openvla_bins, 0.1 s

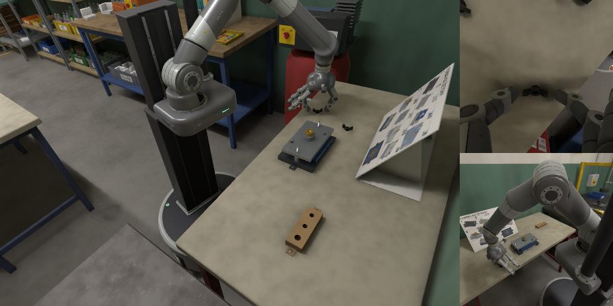R 393 -205 1221, 10 74 66, -98 -4 20, 57, tips 0 -41 176, 30 122 159, 0 39 178, -30 125 157. Base. Camera 725, -10 -74 -66

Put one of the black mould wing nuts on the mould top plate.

128 128 128 128 128 128 77 128 133 128 128 128 128 128 123 128 128 128 128 128 128 128
